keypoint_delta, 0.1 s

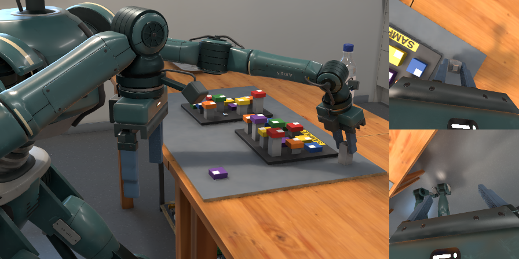R -74 335 717, 0 100 0, -21 0 -98, 110. L 385 512 1247, 30 93 21, 57 0 -82, 29. Base. Camera 1308, 0 35 94, 100 0 0

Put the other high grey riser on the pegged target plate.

R500500500 L500500500493500509507500490 B500500500
